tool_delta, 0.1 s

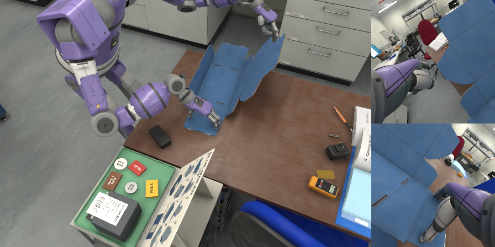R 31 1017 776, 3 100 -1, 94 -3 -33, 96, tips 16 -12 122, 21 105 124, 4 107 125, -13 107 121. L 321 888 1148, 4 99 -14, -85 11 51, 0, tips 33 -78 95, 29 -110 122, 5 -40 64, -10 -37 59. Base. Camera 1771, -3 80 60, 100 4 0

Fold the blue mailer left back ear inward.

R510499490501500501494t500508503i500493501m500494501r500494500 L486505507498499509500t500500500i500499500m500500500r500500500 B500500500
